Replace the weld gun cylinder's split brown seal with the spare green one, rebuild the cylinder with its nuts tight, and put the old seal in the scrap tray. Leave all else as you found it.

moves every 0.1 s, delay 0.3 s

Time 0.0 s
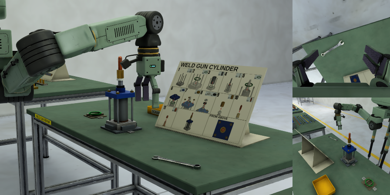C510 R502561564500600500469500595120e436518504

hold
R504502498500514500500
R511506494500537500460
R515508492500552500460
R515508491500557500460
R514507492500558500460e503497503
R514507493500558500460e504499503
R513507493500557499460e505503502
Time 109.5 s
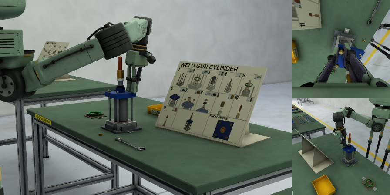C510 R488562661486599502437493423013e476513572

R501500505510437498500
R500500504509438498500e504510505
R499500504510438498500e502505504
R498500504510437498500e499497501
R498500503510437499500e500501501
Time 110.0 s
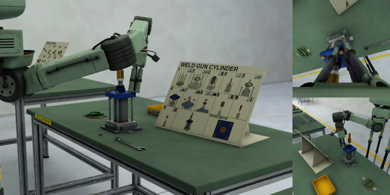C510 R488562662485599502529506404013e479522575

R498500502509439499500e500500501
R497500501509439499500e501503500
R497500500509439498500e500500499
R498500500509440499500e501503499
R498500499509439499500e500500498
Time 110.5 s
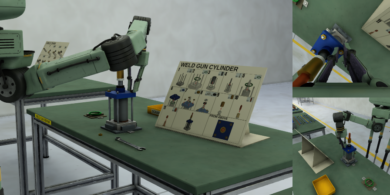C510 R487562664486599502598515487013e480523576

R499500499507453499500
R500500500504477499500
R501500500501493500500
hold
hold
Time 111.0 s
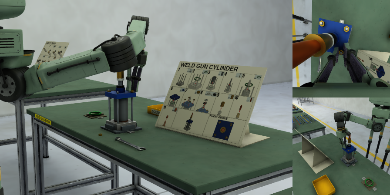C510 R486561663486599503566508575013e480523575

R501500501500501500510
R501500501500501500506
hold
hold
R501500500498513500500
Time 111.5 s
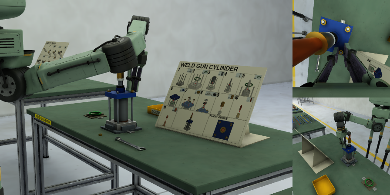C510 R486561663485599503564507576018e480524575

R502501501495537501500
R502500501492554501500
R502500501491561501500
R503500501491562501500e490475498
R504500500492562502500e493484498
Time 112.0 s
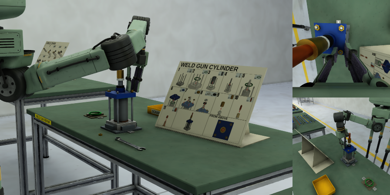C510 R486562664485599503586511550019e479522575

R503500499492561502500e497495498
R503501498491560502500e501502499
R502500498491560501500e501502499
R502500498491561501500e499498498
R501501497491561502500e500501497
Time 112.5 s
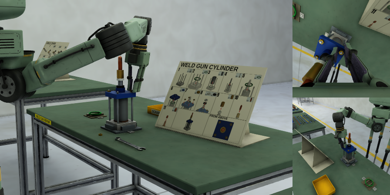C510 R488562663485599503581514443019e476513575

R501500497491561502500e499499497
R500500497491560501500e499500497
R499500497491561501500e498498497
R499500498493549501491e501503497
R499500498496525501500
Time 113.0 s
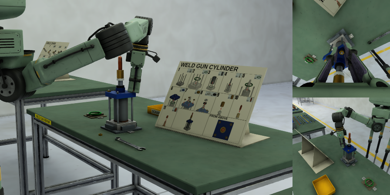C510 R489562662485599503485500401019e476513574

hold
hold
R501500501
hold
R501500502503487499497
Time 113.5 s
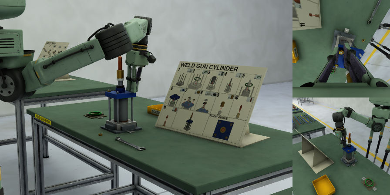C510 R488562661485599502435492424013e476514573

R502500503506463499497
R502500504508445499506
R501500504509440498500
R500500504510438498500
R500500504510438499500e504511505
R499500504510438499500e500500502
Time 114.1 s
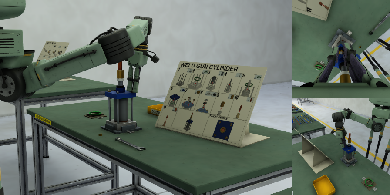C510 R488562662485599502475498403013e478518574

R498500503510439498500e500499501
R498500503510439498500e500500501
R497500502509439499500e501502502
R497500501509439499500e500500500
R497500500509439499500e500501499
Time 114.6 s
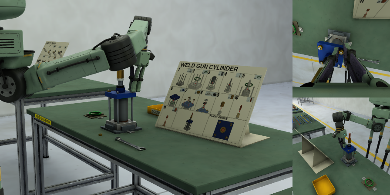C510 R488562663486599502576512436013e480523576

R498500499509440499500e500501498
R498500499509440498500e500501498
R499500499507453499510
R500500500504476499506
R501501500501494500500
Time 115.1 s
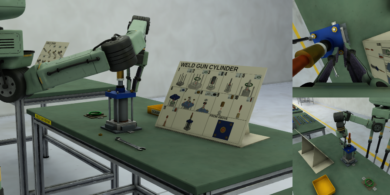C510 R486561663485599502590512542013e480523576

hold
R500500500498513500500
R501500501494537501500
R502500501492554502500
R503500502492561502500
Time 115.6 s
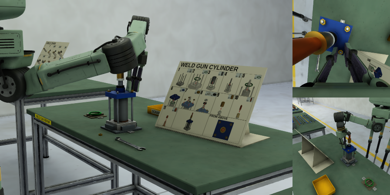C510 R486561663485599503564507576019e480524575

R503500501491561501500
R503500499491560501500
R503500499491561501500e496490498
R503500498492562502500e501503498
R503501498492562502500e501503498
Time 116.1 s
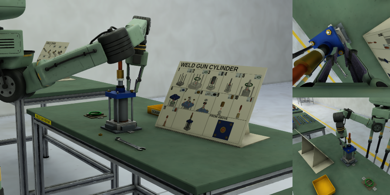C510 R487562664486599502599515496019e477515575

R502501497491560502500e500501498
R501500497491561501500e500500498
R500500497491561501500e499498498
R500500497491561502500e500501498
R499500497491561502500e498497498
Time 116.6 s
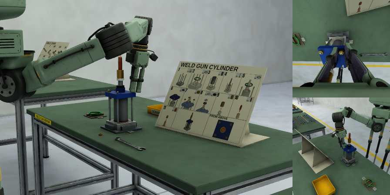C510 R488562663485599503539508408019e476513574

R499500498493548501500e499498498
R499500499496525500500
R500500500
hold
hold
